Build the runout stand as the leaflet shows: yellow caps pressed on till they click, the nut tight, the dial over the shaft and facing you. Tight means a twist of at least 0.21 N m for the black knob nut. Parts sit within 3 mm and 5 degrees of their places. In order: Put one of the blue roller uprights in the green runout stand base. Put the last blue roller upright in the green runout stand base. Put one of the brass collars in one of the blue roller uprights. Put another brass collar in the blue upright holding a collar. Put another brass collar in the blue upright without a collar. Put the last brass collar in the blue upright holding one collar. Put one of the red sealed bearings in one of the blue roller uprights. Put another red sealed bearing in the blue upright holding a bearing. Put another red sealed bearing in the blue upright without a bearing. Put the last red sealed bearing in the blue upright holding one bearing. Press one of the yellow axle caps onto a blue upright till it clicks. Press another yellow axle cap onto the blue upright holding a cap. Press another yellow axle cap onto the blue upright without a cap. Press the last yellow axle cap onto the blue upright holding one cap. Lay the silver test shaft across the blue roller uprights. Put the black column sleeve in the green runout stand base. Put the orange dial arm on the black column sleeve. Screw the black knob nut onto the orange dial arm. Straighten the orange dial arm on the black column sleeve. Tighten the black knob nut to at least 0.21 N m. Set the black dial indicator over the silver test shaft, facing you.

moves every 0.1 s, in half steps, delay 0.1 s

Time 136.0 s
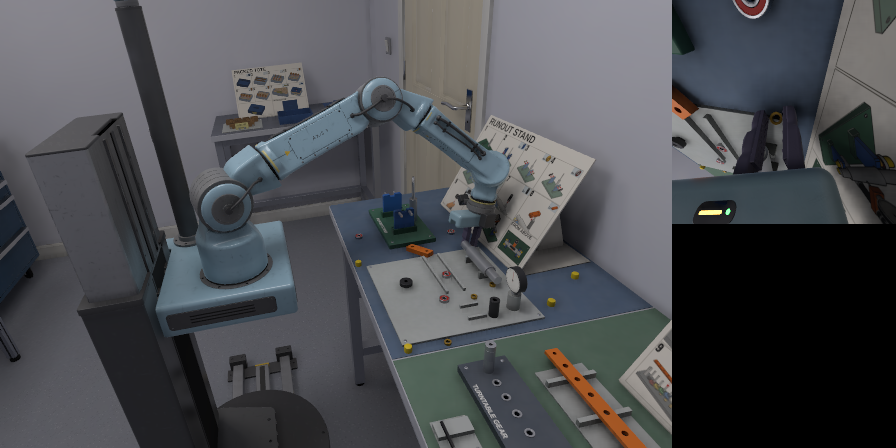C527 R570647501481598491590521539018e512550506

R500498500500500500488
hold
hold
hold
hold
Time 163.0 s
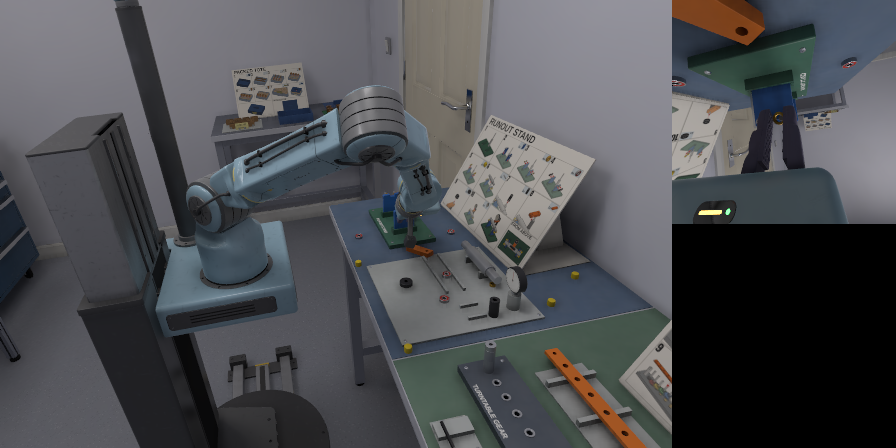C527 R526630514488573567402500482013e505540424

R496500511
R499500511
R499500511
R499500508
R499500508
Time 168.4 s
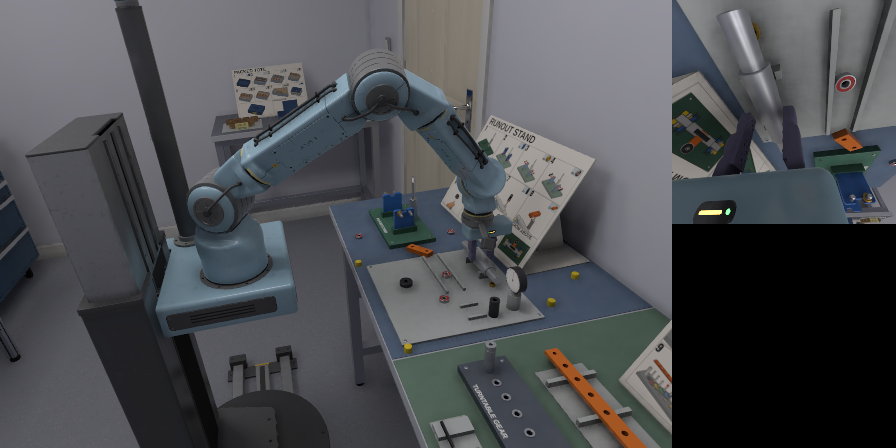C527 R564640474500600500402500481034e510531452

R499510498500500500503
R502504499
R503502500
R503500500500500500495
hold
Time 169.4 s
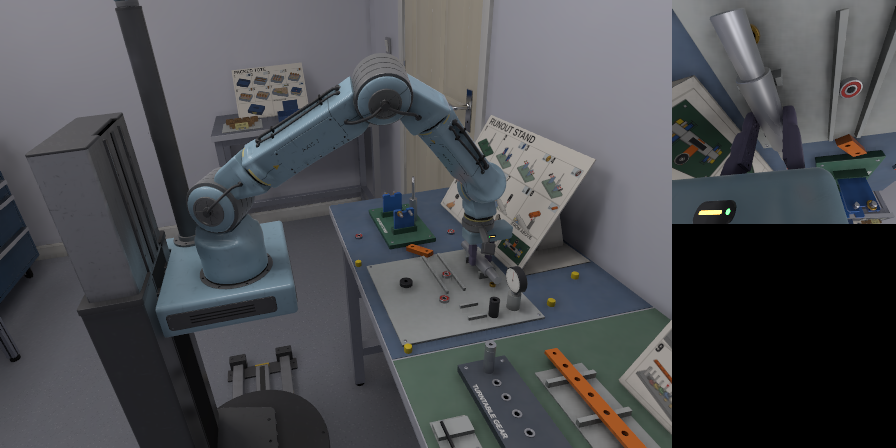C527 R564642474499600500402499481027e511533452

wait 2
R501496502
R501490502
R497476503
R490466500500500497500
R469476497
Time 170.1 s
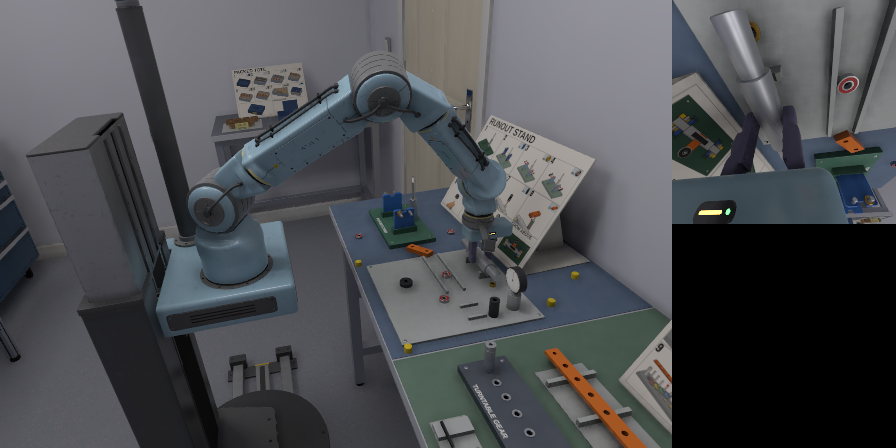C527 R563638474500600500402500481027e509530452

R454490494
R454508494
R466518497
R482520500
R493512501
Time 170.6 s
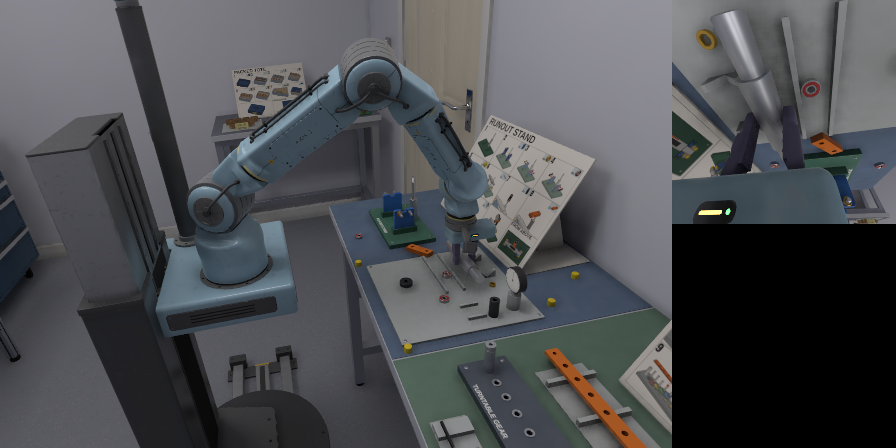C527 R554641473500600500402500481027e507526452

R500504500
R503500500
R503498500499500498500
R500496500
hold
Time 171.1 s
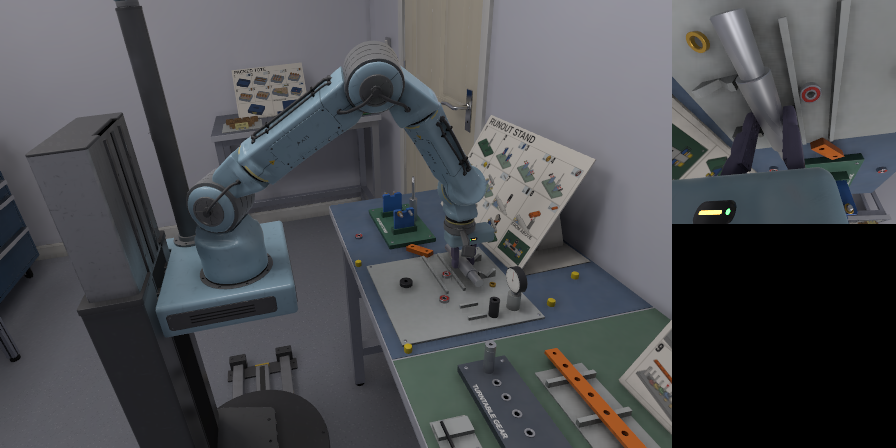C527 R554642473500600500402500481027e507527453

hold
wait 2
R500498500
R500500500502500499500
R500502500
R498502501
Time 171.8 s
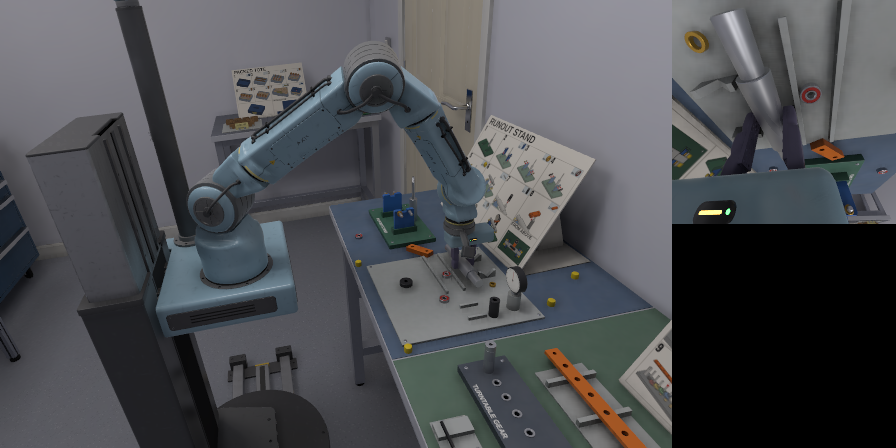C527 R554643473500600501402500481027e508527452

R500504500
R500504500
hold
R500496500
hold
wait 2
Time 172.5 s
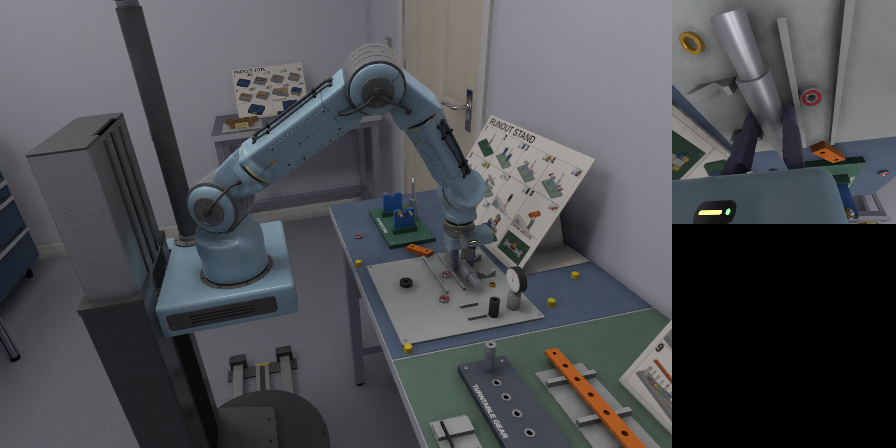C527 R554644473500600501402500481027e508528452

hold
hold
R500500500500500500515
R500500500500500500505
hold
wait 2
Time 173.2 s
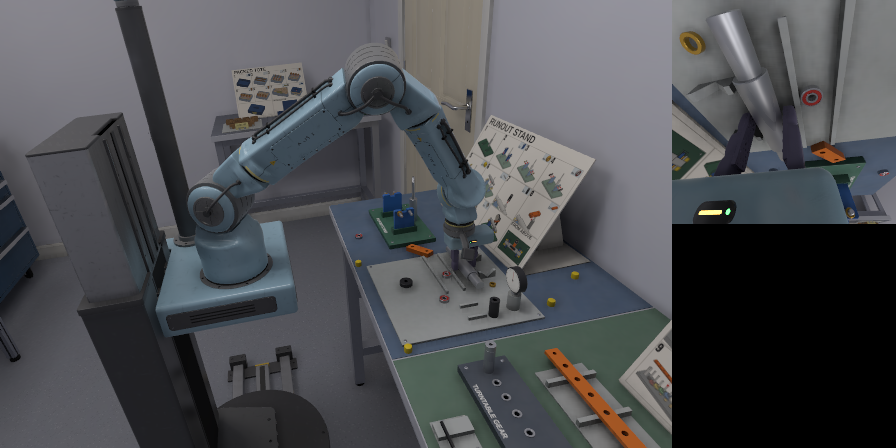C527 R554644473500600501402501481032e508528452

R497500500
R496498498
R499494498
R499486498
R500474500
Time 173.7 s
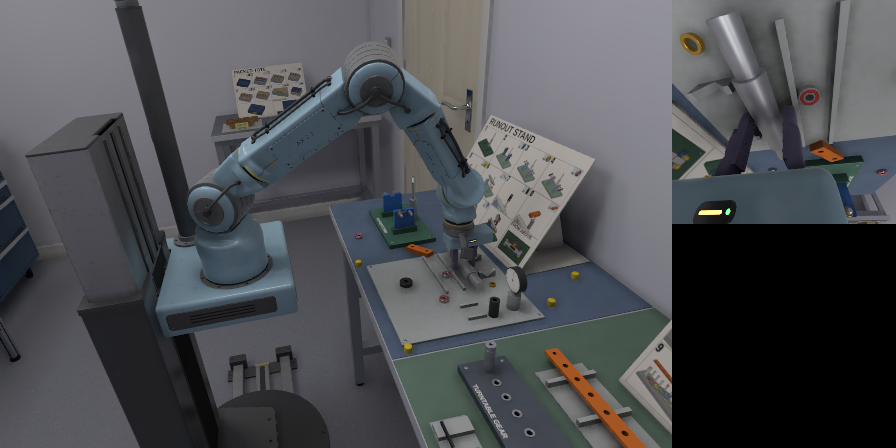C527 R553642473500600500402501481032e507527452

R503466497493502501500
R513462487483508501500
R525464477470512501500
R536472465457518501500
R544482462448522499486
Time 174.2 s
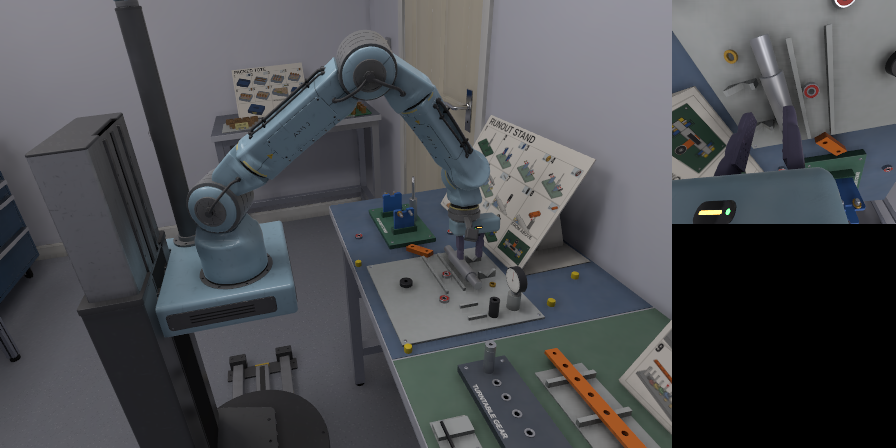C527 R558633468499598480401497490032e506523463

R545496460445522496500
R539506466449518495500
R531516472459514495500
R522520479473508496500
R511518488487504497500
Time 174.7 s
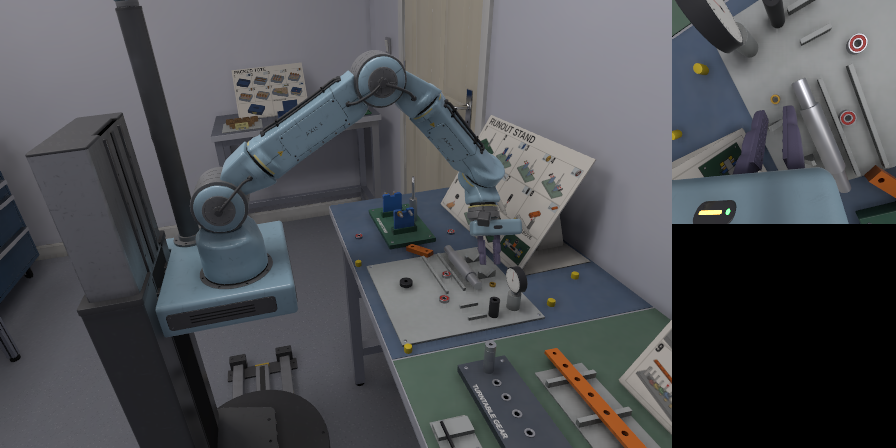C527 R567635460496583445400500507018e512535481

R502512493
R500508497
hold
hold
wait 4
R500506497
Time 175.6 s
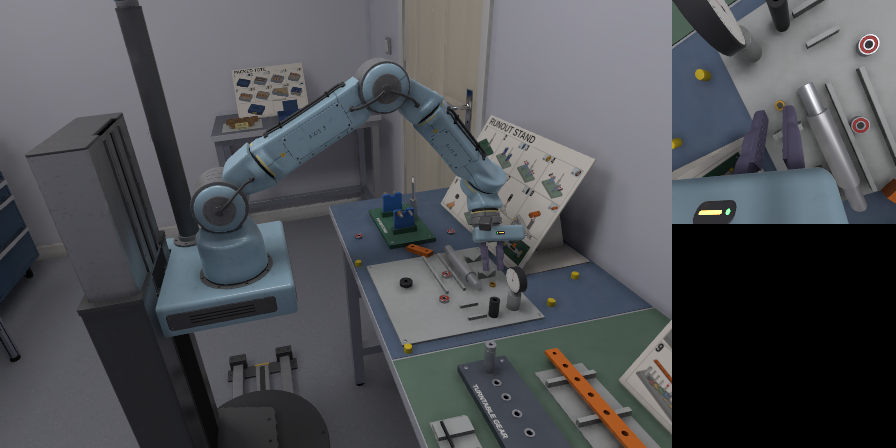C527 R568637459496582443400501507018e513536482

R499512496
R498524494498500501500
R496530493
R499530493
R499524493
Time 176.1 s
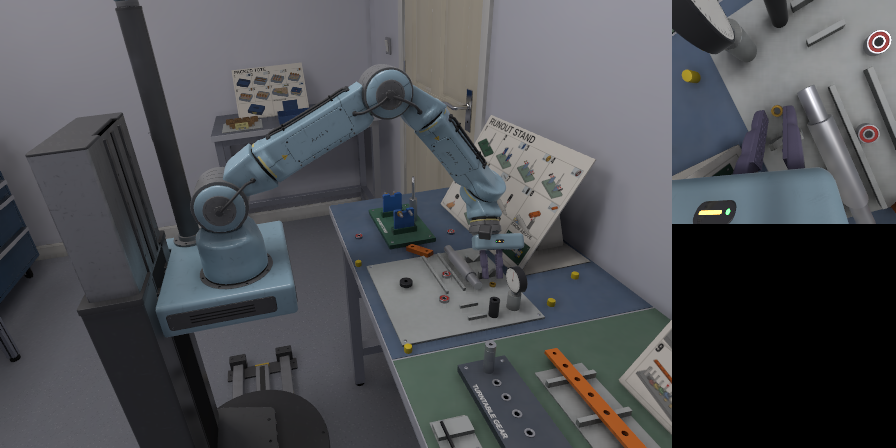C527 R567643457496582443400500507018e515540482

R498516494
R499508496
hold
hold
R500502497500500500487
hold
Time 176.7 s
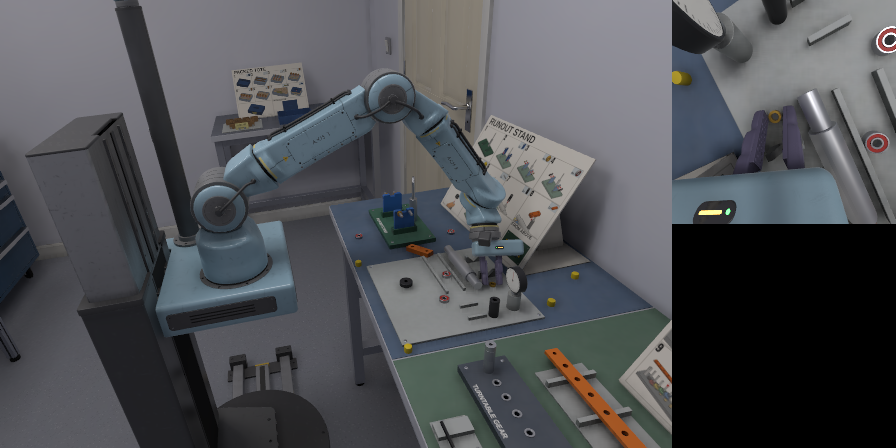C527 R567645456496582443400500507018e516542481

hold
hold
R500502500
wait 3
R500498500
R500492500501500502500
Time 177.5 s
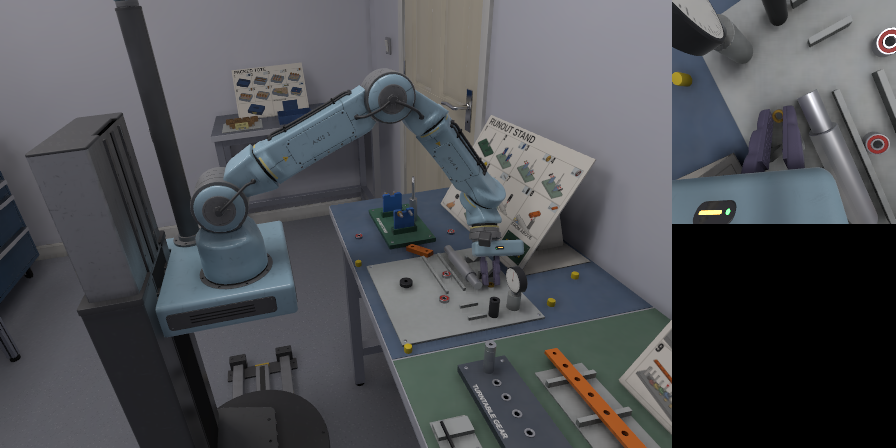C527 R567645456496582443400500507013e516541481

R497474505507500502500
R491460515514502504500
R475448536529508510500
R460446556545512517500
R450456569556514521500
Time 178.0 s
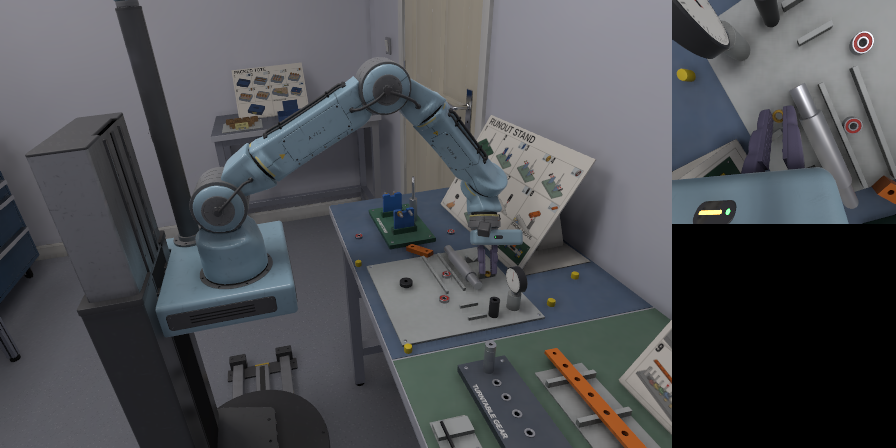C527 R564636462490589456401493510013e511531473

R447472580562516525500
R444488587562518529500
R444496590562518529500
R445500591564518531500
R444496592564518531500
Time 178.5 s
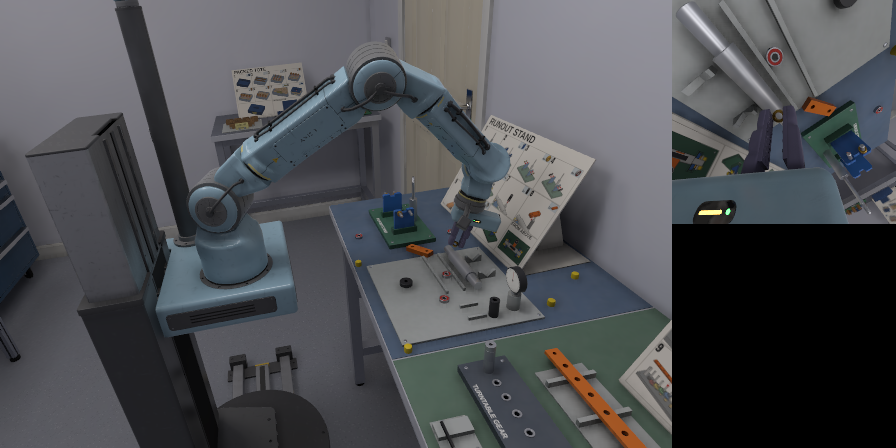C527 R549630484465593512408463512013e510530454

R445494591562516532500
R446492588562516535500
R454492576559516534500
R463492562555514532500
R474494544543510524500
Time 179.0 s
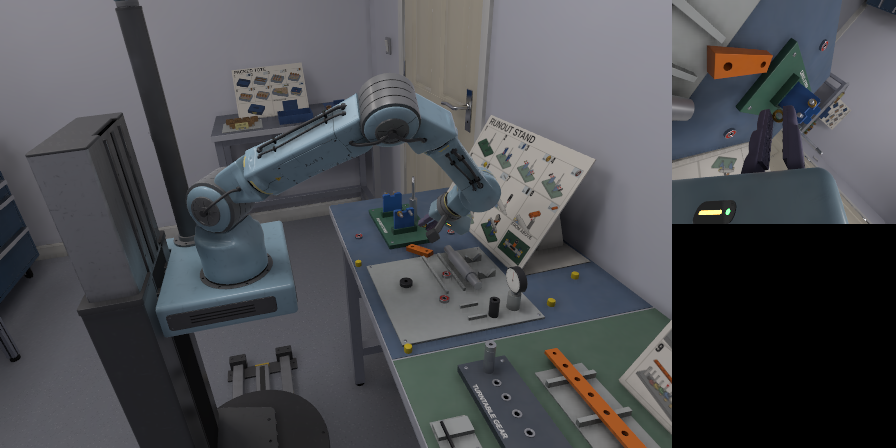C527 R535628506447558561424435496013e514546438

R485498533530506517500
R491500523515504509500
R494504518
R496502511
hold
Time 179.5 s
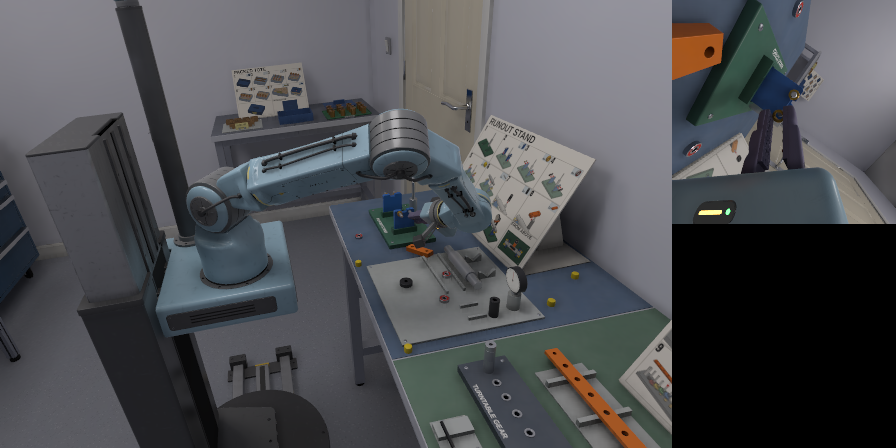C527 R532628514445541573430430487013e516553435

hold
R500502500
hold
hold
hold
R501498502498500501500
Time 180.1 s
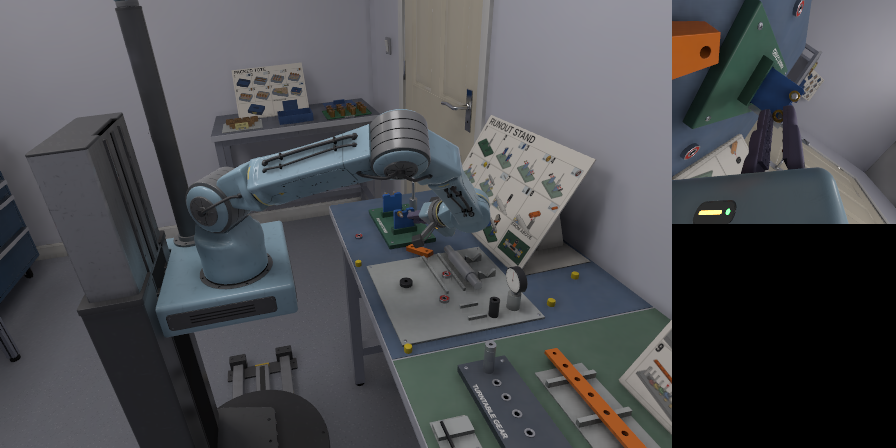C527 R532628514445541573430430487013e516553435

R501498502494500499500
R501500504493500498500
R499500508
R499500511
R500500510
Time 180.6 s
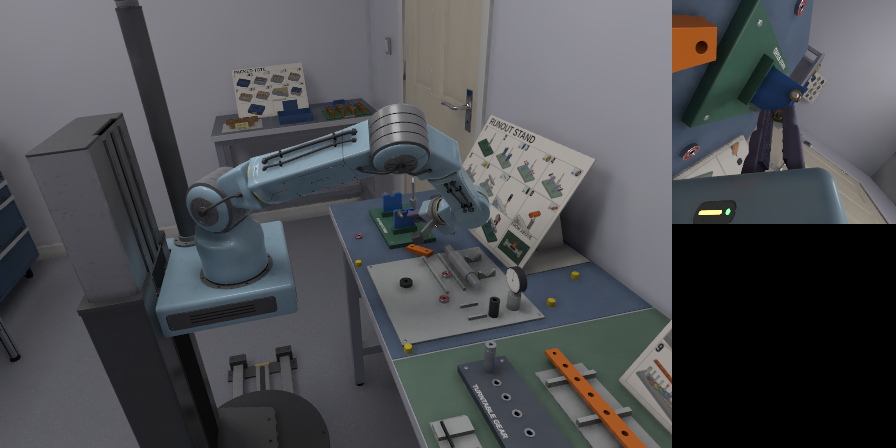C527 R532628516445543571430429489013e517551437

R499498508
R498498510
R496500514
R496502514
R498502510
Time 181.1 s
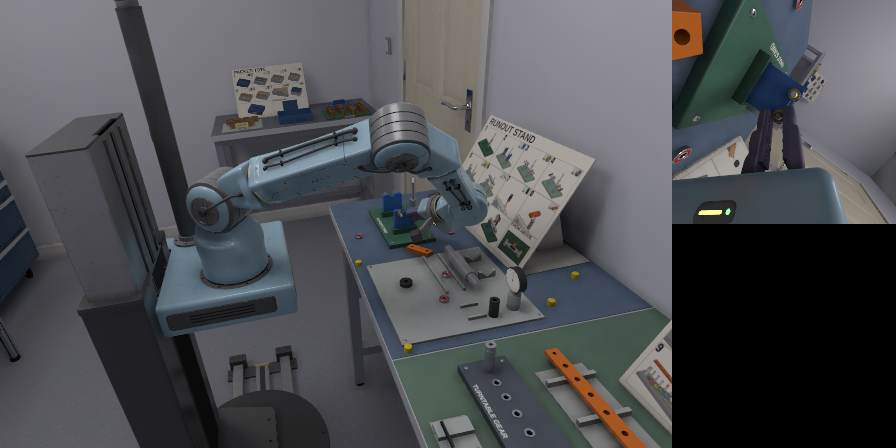C527 R532628518445543571430429489013e517551439

R499500508
R499500511
R497500513
R499500511
R499500511
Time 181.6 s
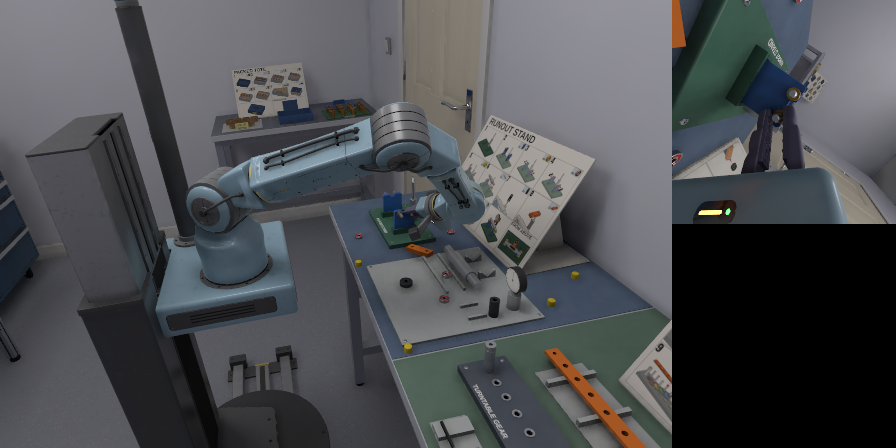C527 R531628521445543571430429489013e518551440

R499500506
R500500500
R500500497
hold
hold
R502502499500500500515
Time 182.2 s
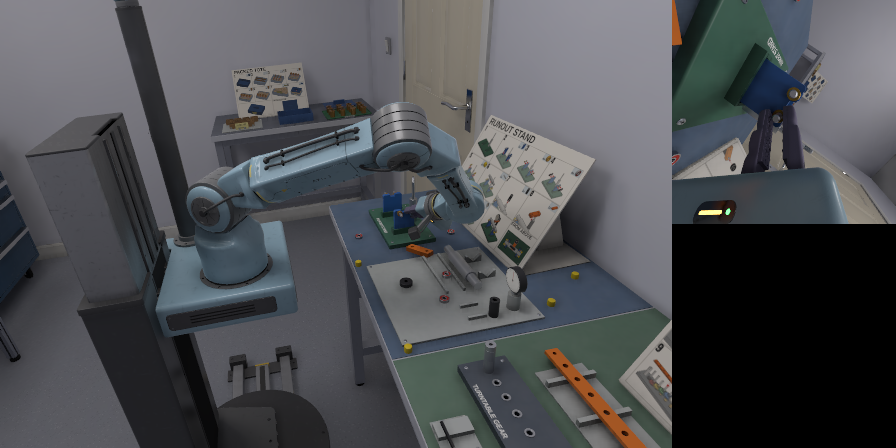C527 R531628521445543571430429489013e517551440

R502502499500500500506
R500500500
R500500500
hold
hold
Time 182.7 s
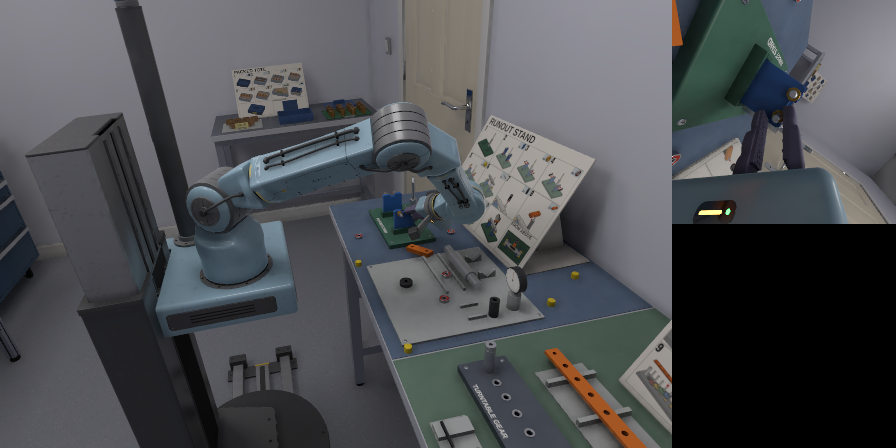C527 R531628521445543571430429489019e517551440

hold
R500500500
R500498500
R503496500
R507490499
R513472500496500501500
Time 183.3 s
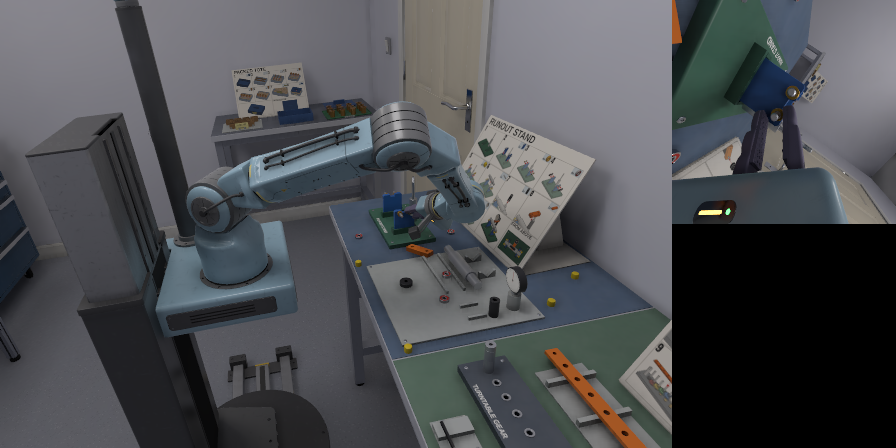C527 R532627521445543572430429489019e517551440

R514456501489500499500
R503446503473498496500
R487446506459496495508
R463460512445496493500
R442484514436496491500
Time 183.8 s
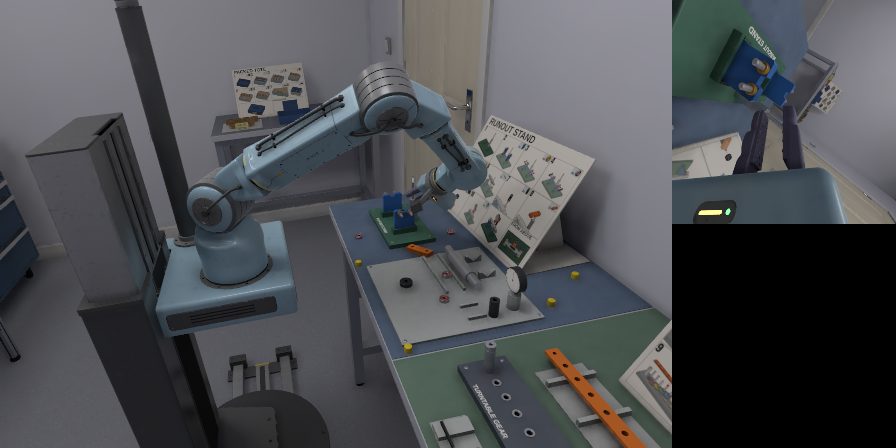C527 R530615522446564555428432509025e510530453

R433498516431496489500
R432504515430498487500
R432506515430498487500
R430508516432498486500
R433514516433498485500
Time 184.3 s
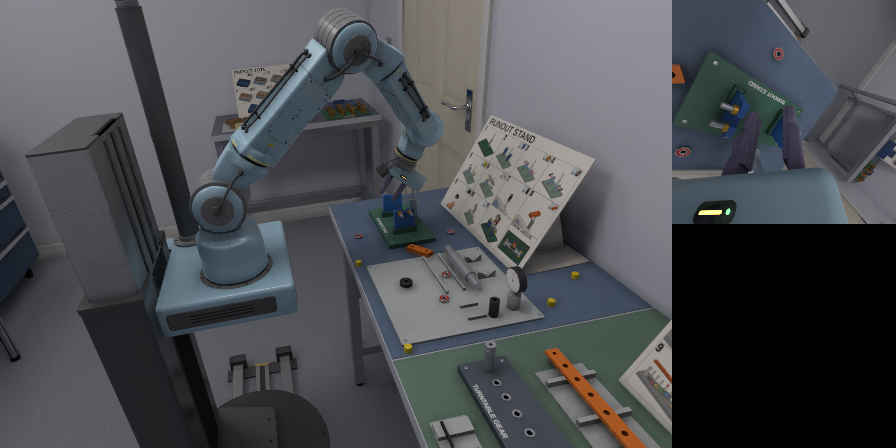C527 R512615526454589504421457544027e494512484

R433528513435498484500
R442560511439498485500
R452588508447498486500
R461590506460498489500
R467574504471500493500
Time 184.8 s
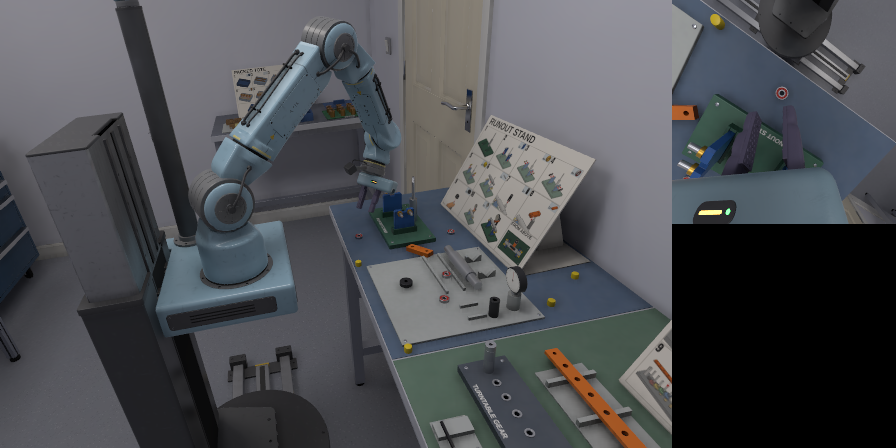C527 R498632529466584459417494556027e488521513

R480548498483500496500
R492526496
R496510495
hold
R499502498
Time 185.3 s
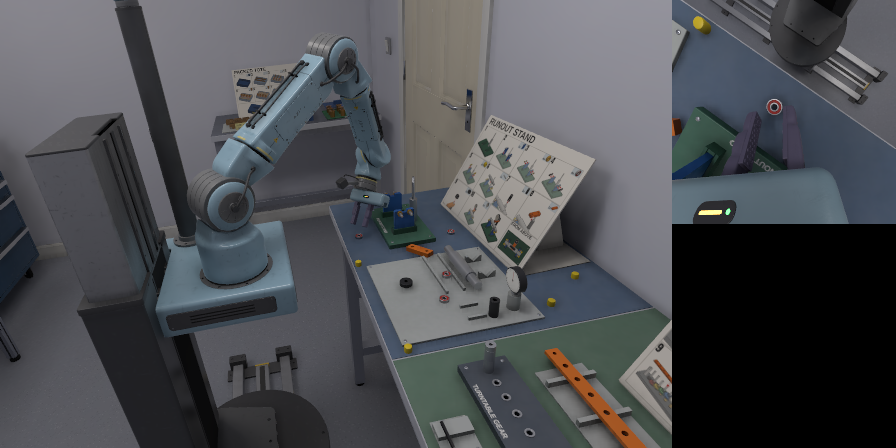C527 R495639528467582453417499556027e489526519

R499500498
hold
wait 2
R500504497
R501510494
R501520492
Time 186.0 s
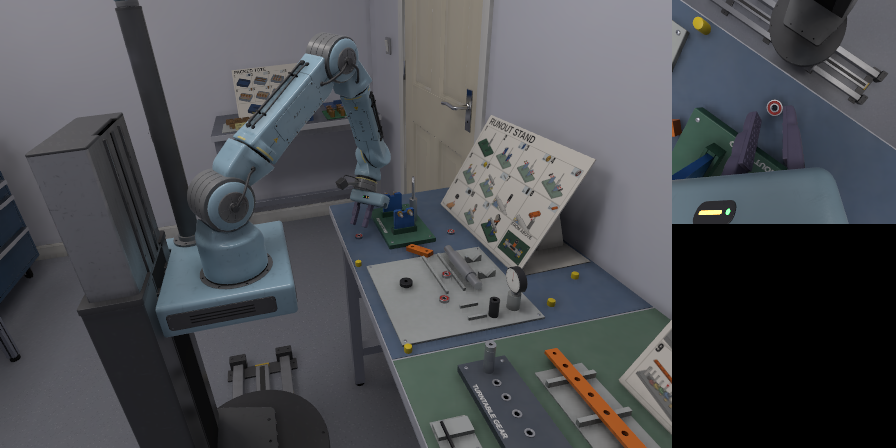C527 R495639528467582453417499556027e489526519

R501526492499500498500
R499526493
R498522494
R498516494
R499510496
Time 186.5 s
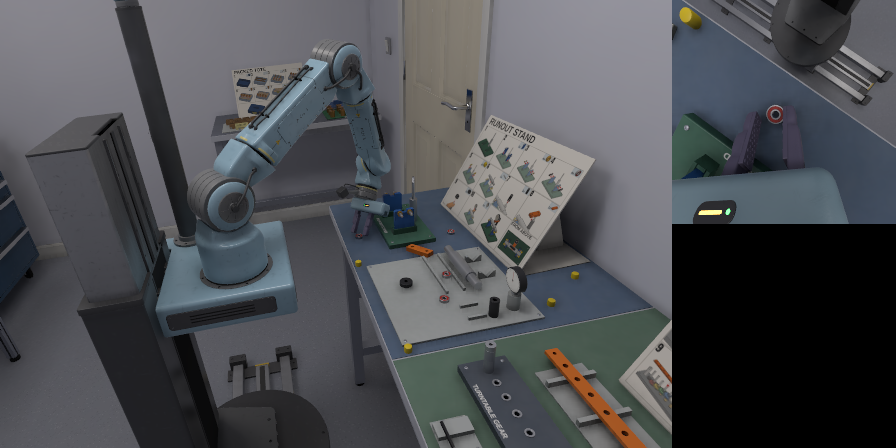C527 R495646526468582452417500556027e491530521

hold
hold
R500500500500500500483
hold
hold
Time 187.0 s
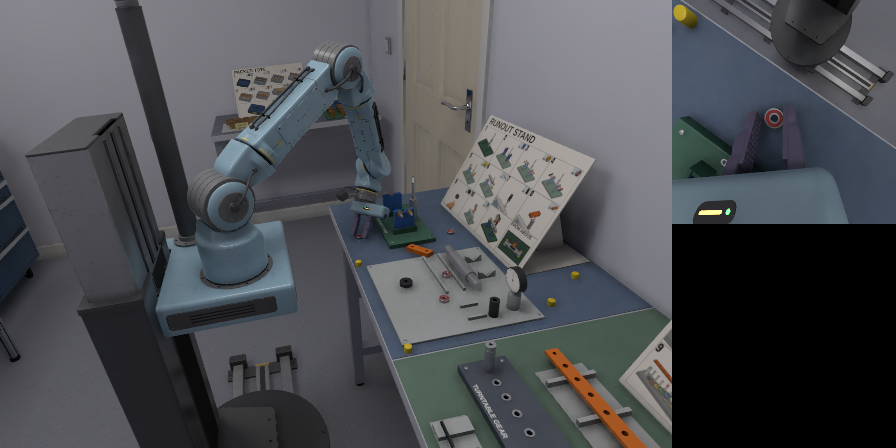C527 R494646525468582452417500556022e492531521

hold
hold
hold
R500496500
R499490498
R492478496504500502500
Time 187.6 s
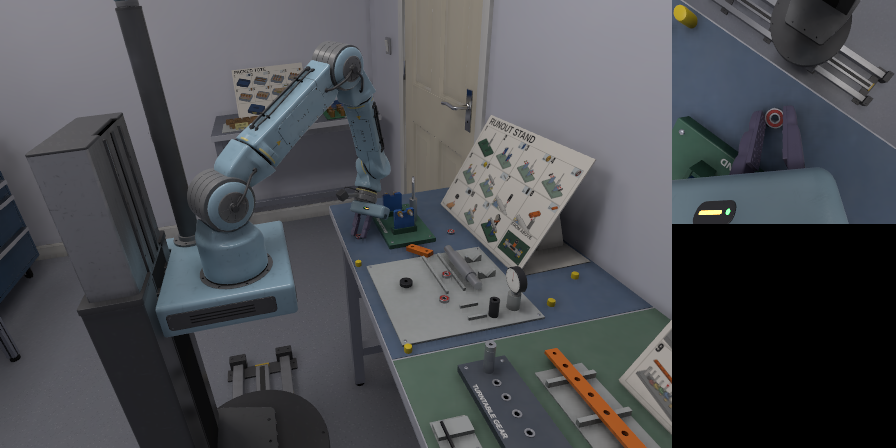C527 R494646525468582452417500556021e491530521

R481466490511500504500
R461456478528500508500
R447450466544500513500
R451452460558502517500e500428373
R474462462564502518500e507448373
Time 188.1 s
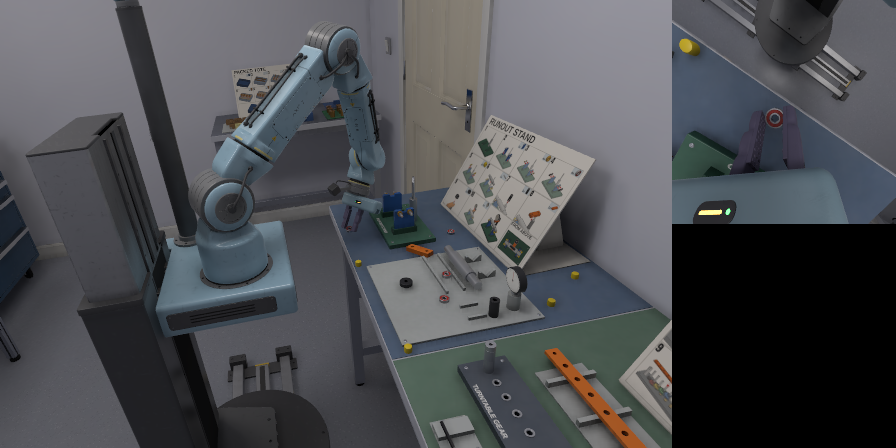C527 R485635520462588473418481554021e490514500

R507476468565500516500e524476374
R535488476564500515500e541506376
R550494479563502513500e549526377
R558494479564502512500e549538380
R566492480564502512500e550552379
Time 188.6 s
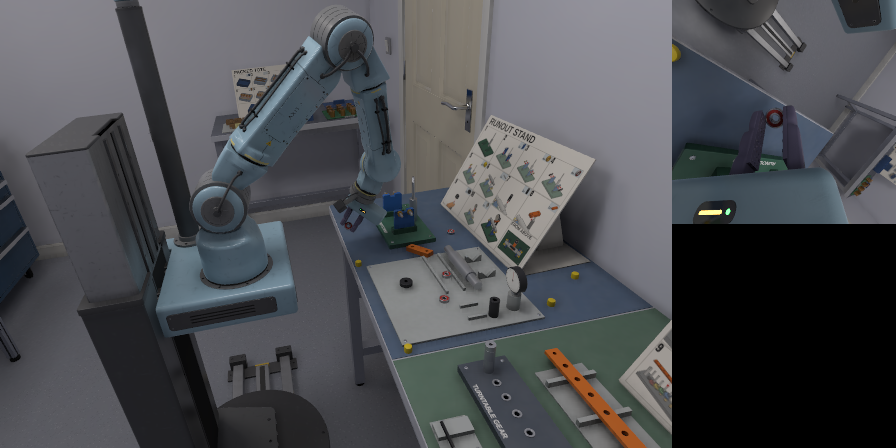C527 R491630513449583525423444531021e499515468

R580490484560504510500e548566378
R598490490554504510500
R614490497549504506500
R622490501543504506500
R615490504538504505500
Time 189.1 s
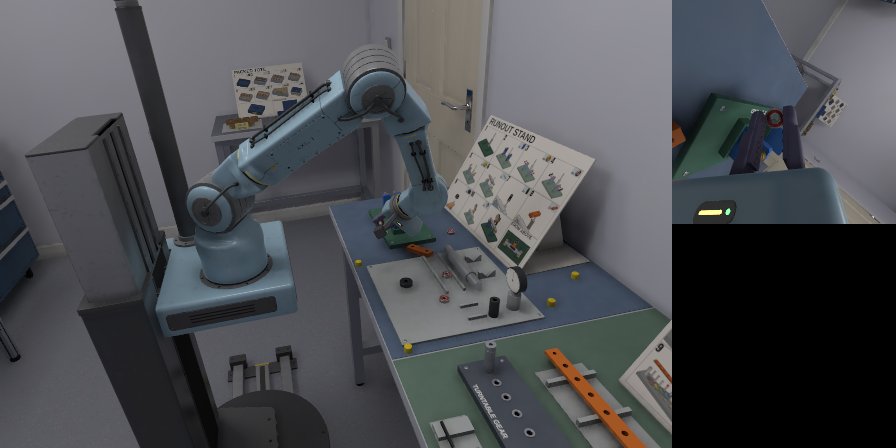C527 R516627510445556562429430500021e511535443

R589496510531504506500
R557502516521502504500
R524504517511502501500
R505504516
R499504511
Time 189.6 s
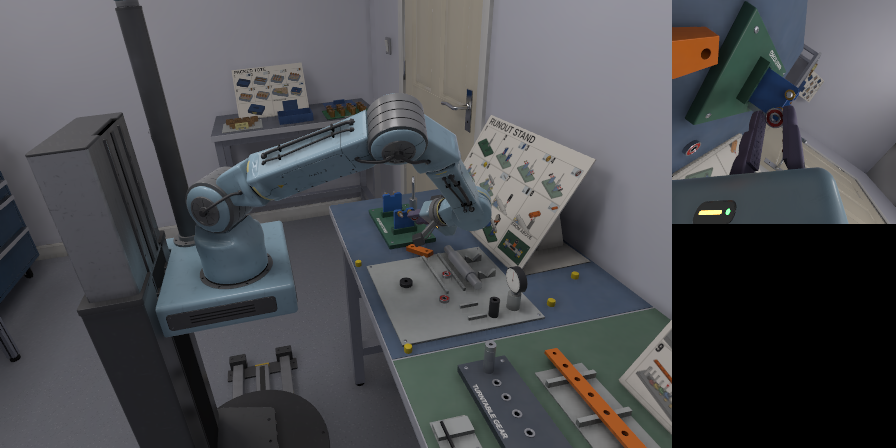C527 R532627513445541573431429487021e516548440

R497504505
hold
hold
R500500500
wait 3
R498498501497500500500
R498498504494500499500
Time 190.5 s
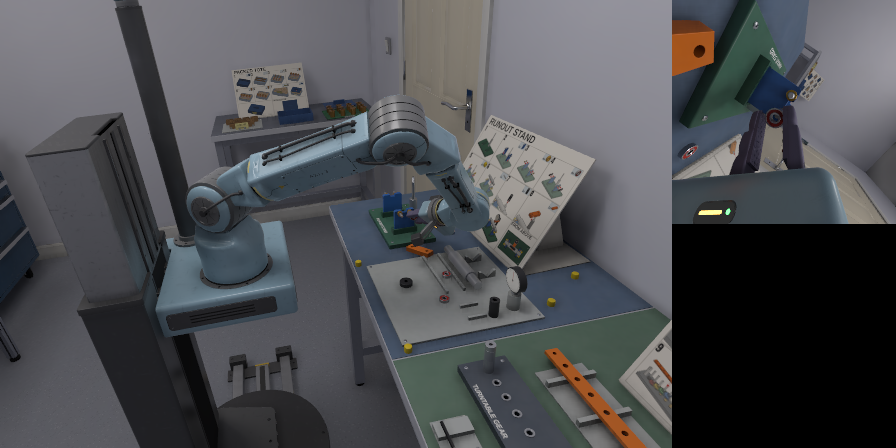C527 R532627514445541573431429487021e516548440

R498498507496500498500
R498500510
R498500510
R496500511
R498500510
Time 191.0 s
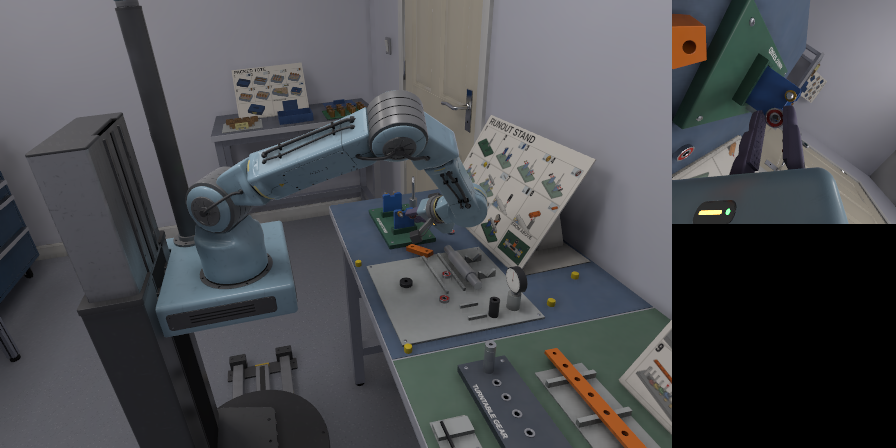C527 R531627516445543572430429489021e516547442

R499500511
R499500511
R499500508500500500500
R499498508
R499498508
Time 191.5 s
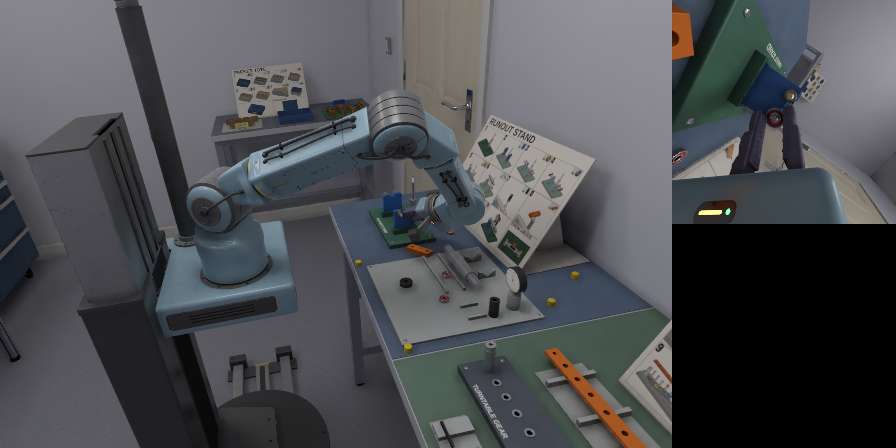C527 R531627519445543572430429489021e517547444

R498498510
R499498508
R500500503
R500502497
hold
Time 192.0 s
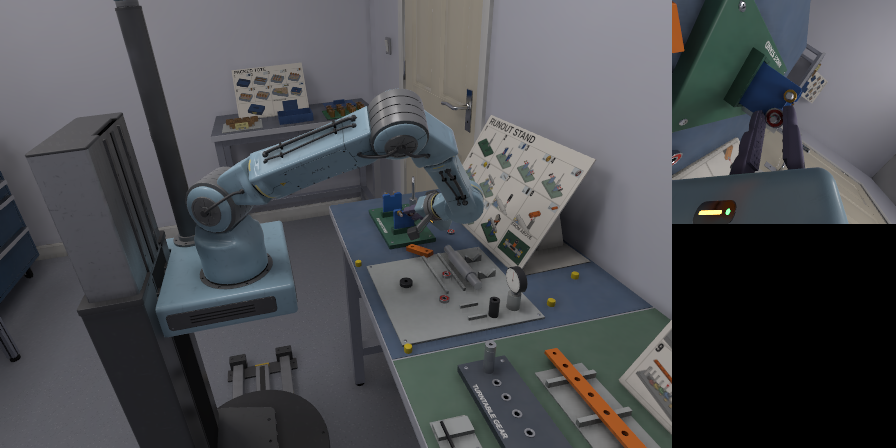C527 R530627520445543572430429489021e517547444

hold
R500500500500500500515
R500500500500500500506
hold
hold
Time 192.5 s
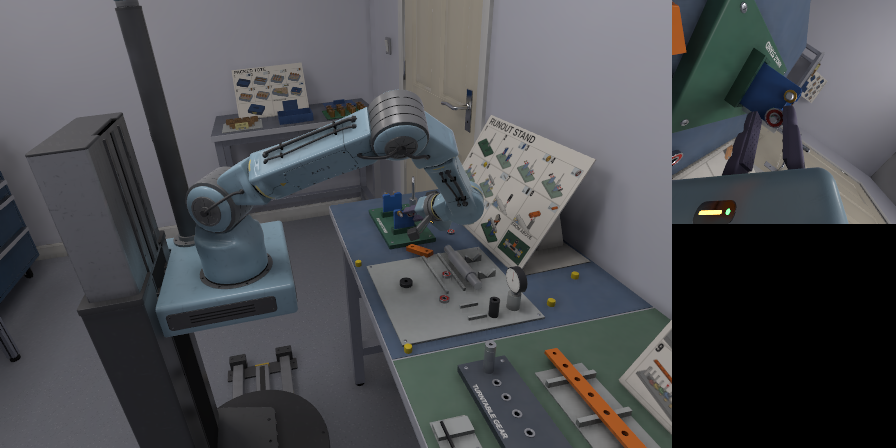C527 R530627520445543572430429489028e517547444

hold
R499500498
hold
R502496499
R506494501
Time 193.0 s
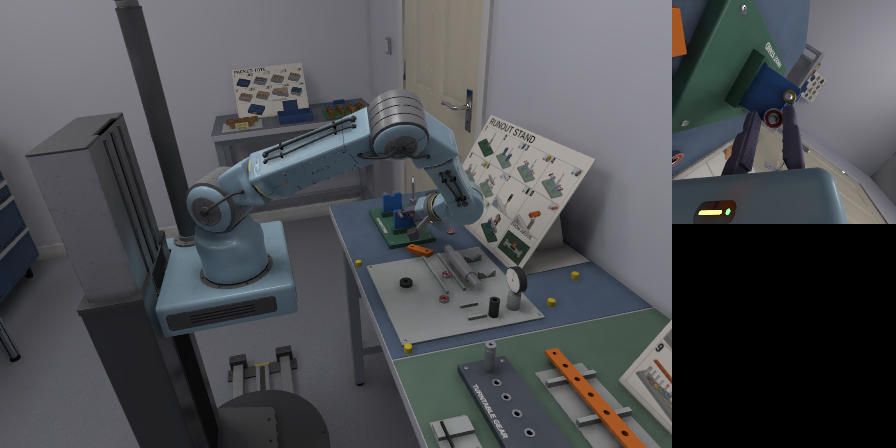C527 R530627519445543572430429489027e517547444

R511490494496500501500
R517486483488500502500
R521492459472500500500
R517504432453500502500
R513514409439502504500
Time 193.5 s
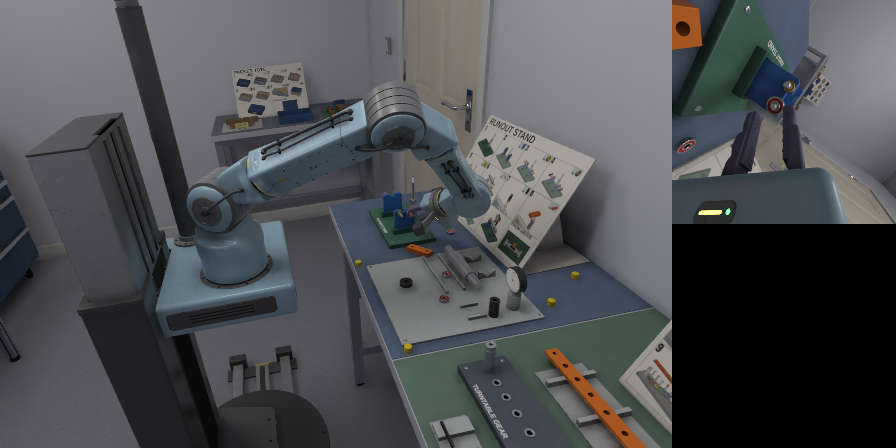C527 R534626511445556562431428504027e514539448

R513520393429502501500
R512520389426504498500
R513516386425506497500
R511516380424506495500
R508518380425506494500
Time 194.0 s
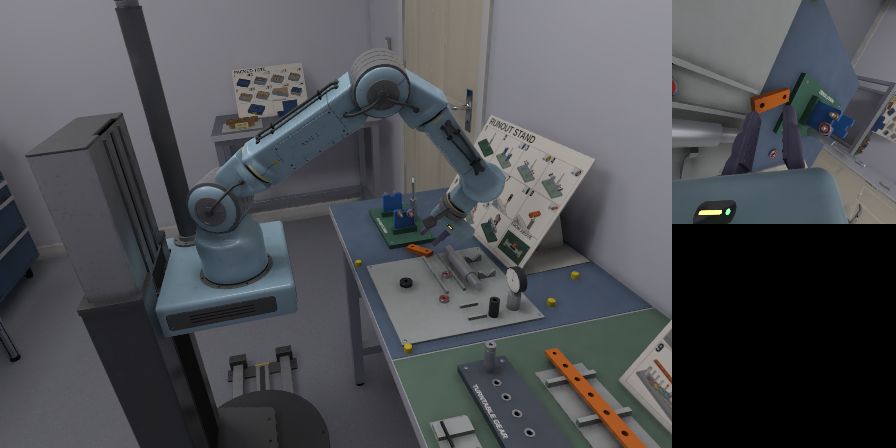C527 R537630484447582522432444547027e510529461

R509520382426508491500
R511516390427508487500
R510516401435506486500
R507518420449504488500
R501518445468502493500
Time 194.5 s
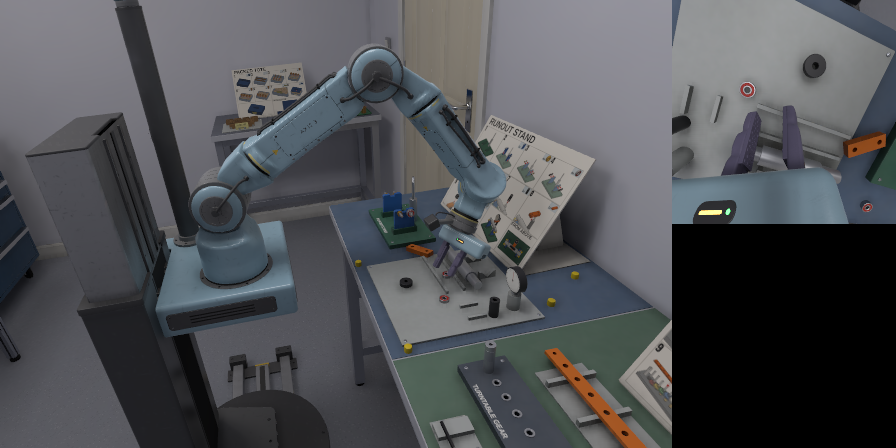C527 R540634455455585472434490575027e510530474

R498516473485500497500e508516522
R497512490494500499500
R499508498497500500500
hold
hold
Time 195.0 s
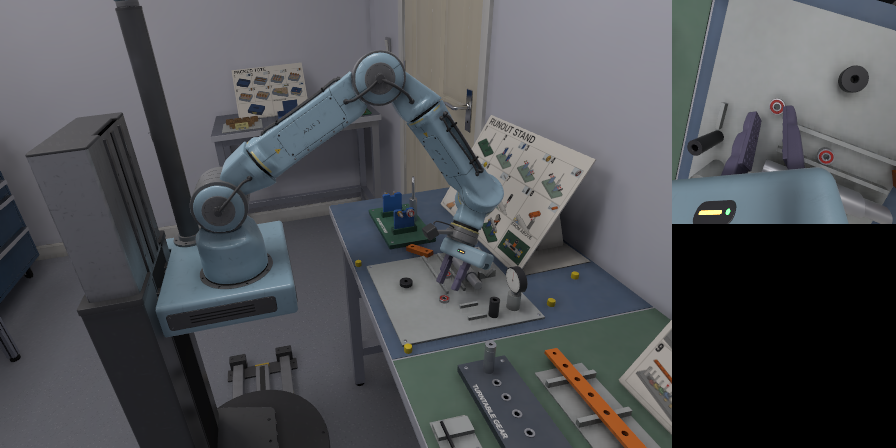C527 R540637450456582463435500576027e511532477

hold
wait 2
R499504498
R496510498
R492520496
R489526496
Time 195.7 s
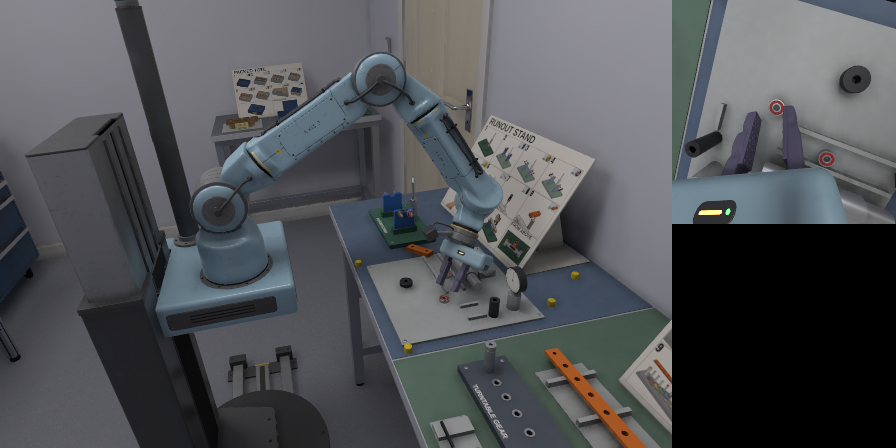C527 R539639449456582463435500576027e512533477

R491526495
R492522496
R496514498
R499508498
hold
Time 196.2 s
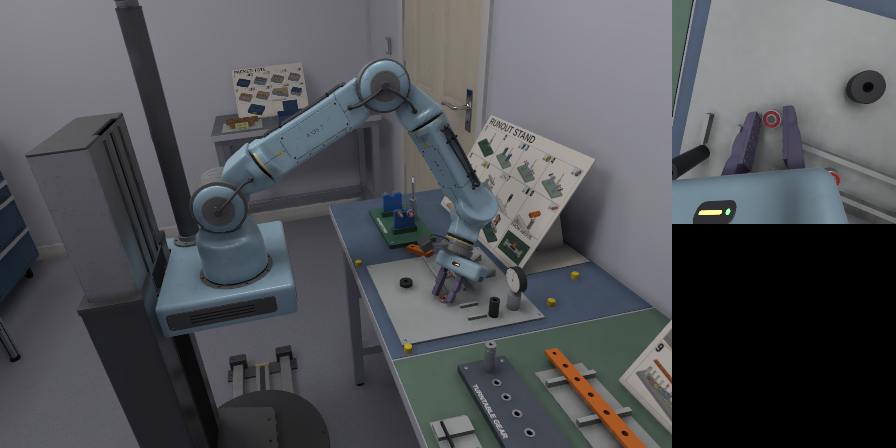C527 R537644449456582463435500576027e514536477

hold
R500500500500500500483
hold
hold
hold
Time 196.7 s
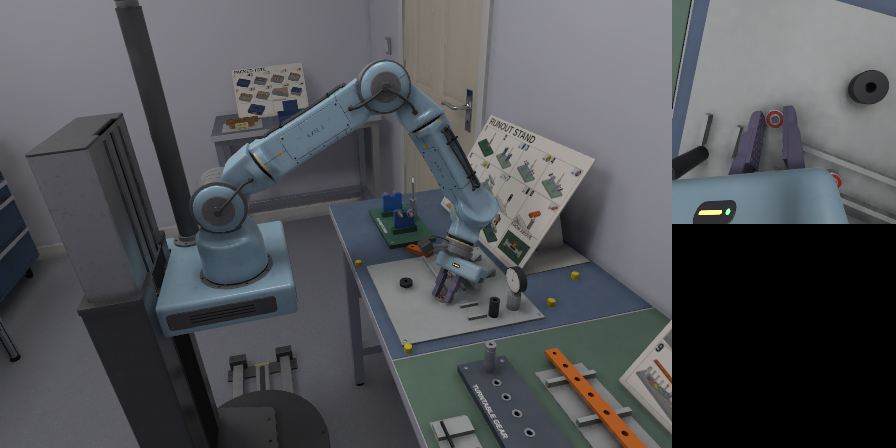C527 R537645448456582463435500576021e514536477

hold
hold
R500496500
R501490502
R501480504504498502500
